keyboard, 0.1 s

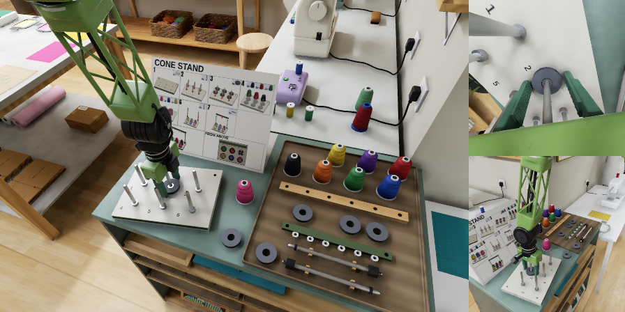R -228 653 500, 0 100 0, 35 0 94, 61. Camera 683, -4 73 68, 100 6 0

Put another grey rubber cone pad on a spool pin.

> r12
